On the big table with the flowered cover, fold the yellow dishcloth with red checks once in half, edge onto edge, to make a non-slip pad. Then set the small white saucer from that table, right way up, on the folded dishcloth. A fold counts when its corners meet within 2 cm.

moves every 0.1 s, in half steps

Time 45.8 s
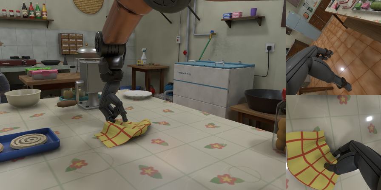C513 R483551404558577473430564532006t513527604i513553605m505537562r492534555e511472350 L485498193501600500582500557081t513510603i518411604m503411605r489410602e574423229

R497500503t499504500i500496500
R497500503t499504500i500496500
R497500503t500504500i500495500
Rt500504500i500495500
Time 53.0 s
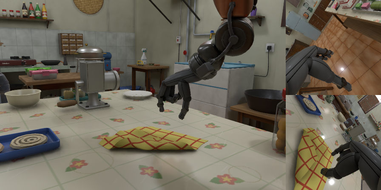C513 R516538382490599507423488562028t513511604i512567605m505536563r492534555e534424345 L485498193501600500582500557081t513510603i518411604m503411605r489410602e574423229

R481482517465530464500e530458468
R482490516472534472500
R485496513476536476500
R488498511478546485500
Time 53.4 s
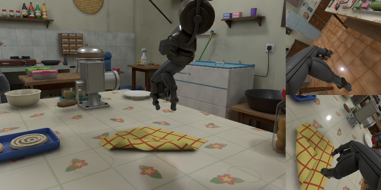C513 R513535384510598484440519578028t513511604i512567605m505536563r492534555e540418342 L485499193501600500582499557081t513510603i518411604m503411605r489410602e574423229

R492498509482556492500
R493500507485564495500
R494502505485564495500
R493504504483564496500e500512518
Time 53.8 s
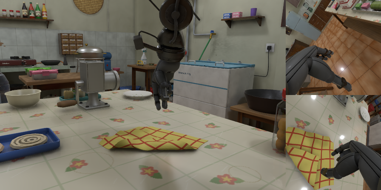C513 R511535386504595468481532593028t513511604i512567605m505536563r492534555e542419347 L485498193501600500582500557081t513510603i518411604m503411605r489410602e574423229

R494504505485564498500e502512523
R496502504487556498500e503512521
R494500503489544497500
R496500501493526498500e504508513
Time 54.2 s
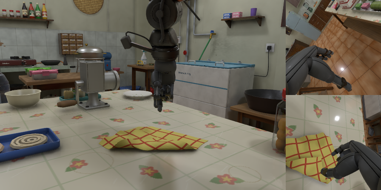C513 R509536386490591460520541589028t513511604i512567605m505536563r492534555e542421351 L485498193500600500582500557081t513510603i518411604m503411605r489410602e574423229

hold
hold
hold
R492506497496484498500t499503500i500497500e504508513
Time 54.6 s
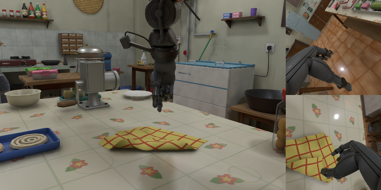C513 R508536386489591459523543588028t513512604i512567605m505536563r492534555e543422352 L485498193501600500582500557081t513510603i518411604m503411605r489410602e574423229

R481512493490468498500t499505500i500495500e504516526
R472516490487454498500e505526536
R465520485485444498500t500504500i500496500e506534543
R463522485483440496500t501509499i501491499m500500499e504542547
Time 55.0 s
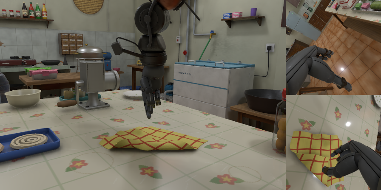C513 R503539384505587450497550587021t512516604i513562605m505536563r492534555e544427359 L485499193501600500582500557081t513510603i518411604m503411605r489410602e574423229

R463522485483438496500t500502500i500498500m500501500
R463522485482438498500t501511498i501489498m500500499r500500499e499550544
R463520482483440499500t500497501i500503501m500500501r500500501e498554542
R468518486486448499500r500500501e499554538
